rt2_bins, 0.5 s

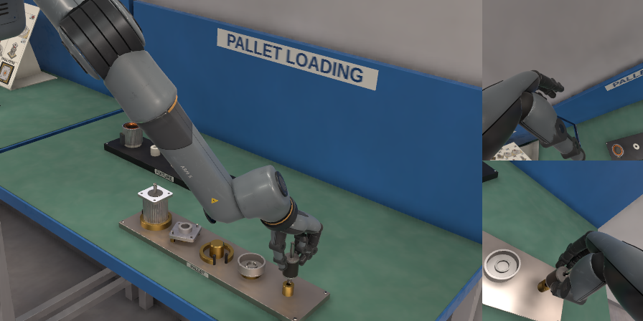R 199 -669 94, 2 0 -100, 94 -34 2, 22, tips 17 26 123, 25 65 125, 6 64 124, -14 43 56. L 578 -55 647, 0 0 -100, -100 0 0, 96, tips 17 13 122, 29 -106 123, 6 -107 125, -18 -107 121. Camera -696 -1005 769, 80 40 -45, 47 -88 5

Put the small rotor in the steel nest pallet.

0 128 127 126 128 128 128 236 127 128 128 128 128 128 128 128 128 128 128 128 128 128 128 128 128 128 0 128 128 128 128 128 128 128 128 128 128 128 128
